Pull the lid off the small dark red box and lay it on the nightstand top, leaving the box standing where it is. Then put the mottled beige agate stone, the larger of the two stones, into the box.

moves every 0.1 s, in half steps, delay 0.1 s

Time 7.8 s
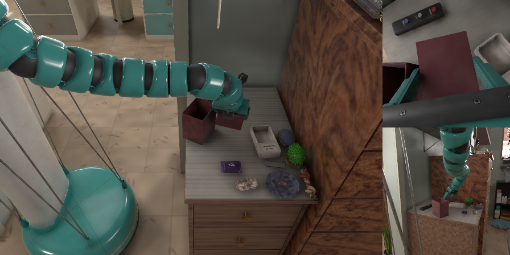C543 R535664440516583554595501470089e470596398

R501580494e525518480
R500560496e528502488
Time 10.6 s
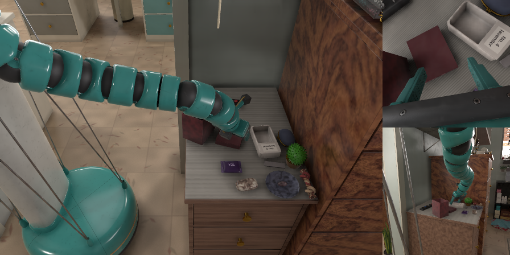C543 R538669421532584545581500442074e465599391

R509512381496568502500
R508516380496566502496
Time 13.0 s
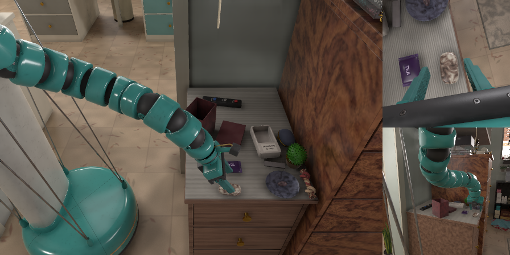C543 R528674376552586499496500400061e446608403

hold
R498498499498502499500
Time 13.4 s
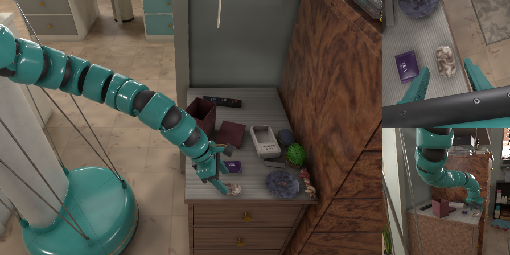C543 R525675376551586496491500400061e444608405

R503512502497504485500e483510509
R507528504497508470500
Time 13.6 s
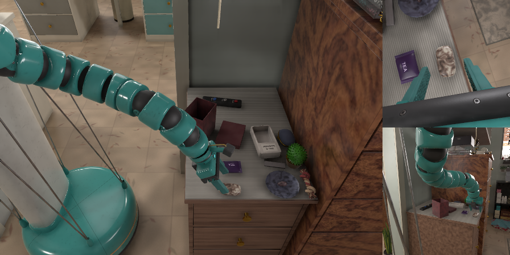C543 R525675376551586495491500400061e444609405

R503534506496508467500
R500532507497508470500
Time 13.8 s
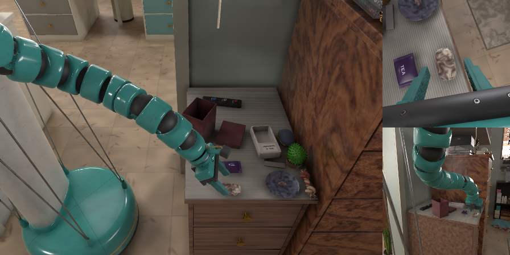C543 R527678376559580493488500401061e441611406

R500524507499506478500
R499520502498504487500
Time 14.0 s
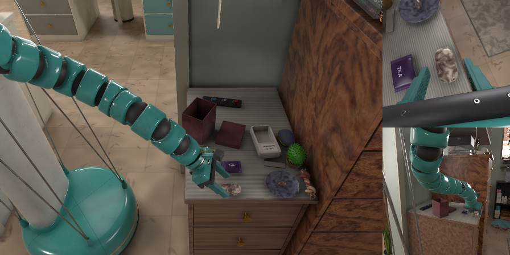C543 R527681377567573490486500401061e437615407

R499512502
hold
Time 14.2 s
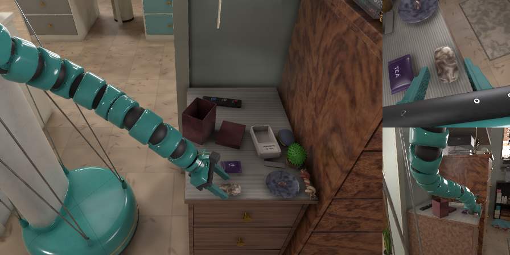C543 R527684377570570489484500401061e435618407

hold
hold
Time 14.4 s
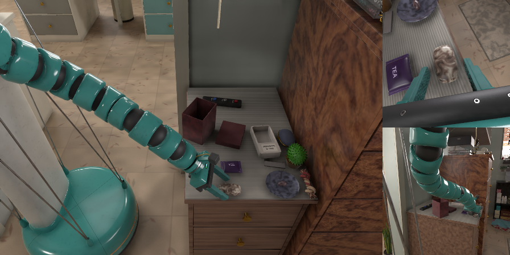C543 R527684377571570488484500401061e435618407

hold
R499498502500500500473
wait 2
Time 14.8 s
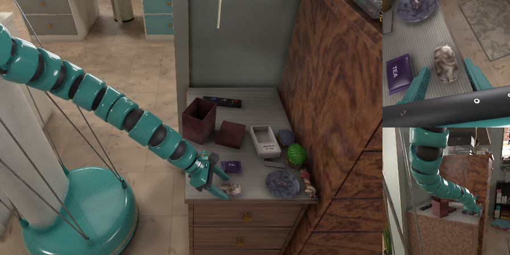C543 R527684377571570488484500401061e434618407

hold
hold
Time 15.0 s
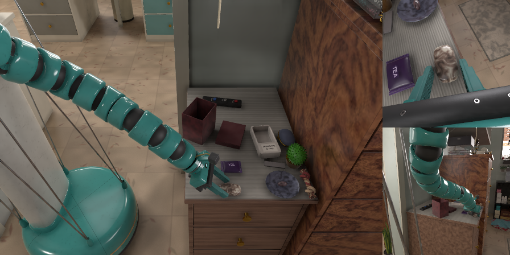C543 R527684377571570488484500401038e435618407

hold
hold
R497498501500500500496
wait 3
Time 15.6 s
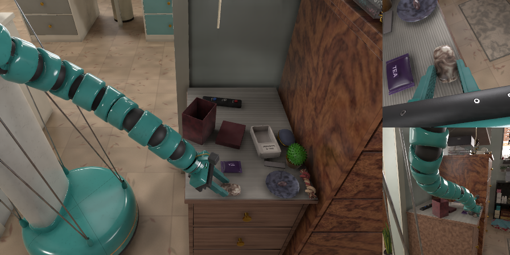C543 R527684377571570488484500401037e434618407

R498476503501500503500
R498450508500500507500
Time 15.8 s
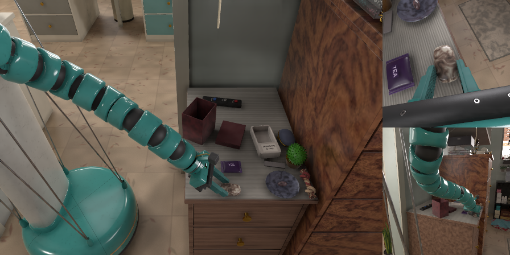C543 R527684377570570489484500401037e434618407

R494428522501500514500
R484422539502502520500
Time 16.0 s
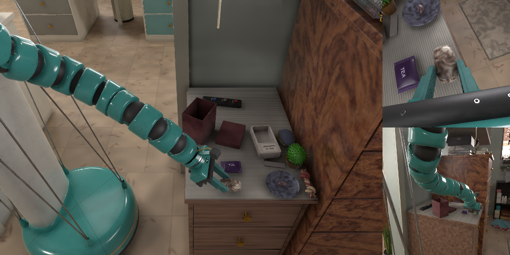C543 R527678378568572489484500401037e435615409

R477424563504506525500
R475430578504508528500
